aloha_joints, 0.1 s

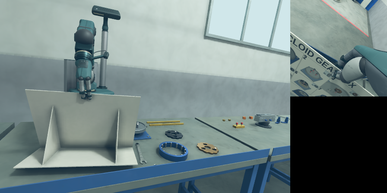R joints 19 24 87 41 11, 632 -176 277, -11 16 -98, 87 -46 -17, 0, tips 16 41 124, 23 53 125, 4 54 125. Torso joints 698. Base. Camera 1224 -369 404, -76 62 -18, 61 79 10
[0.333, 0.425, 1.522, 0.716, 0.186, 0.00, 0.016, 0.041, 0.124, 0.023, 0.053, 0.125, 0.004, 0.054, 0.125, 0.698, 0.000, 0.000, 0.000]

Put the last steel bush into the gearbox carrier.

[0.327, 0.357, 1.591, 0.715, 0.191, 0.00, 0.018, 0.067, 0.111, 0.020, 0.035, 0.117, 0.005, 0.044, 0.120, 0.698, 0.000, 0.000, 0.000]
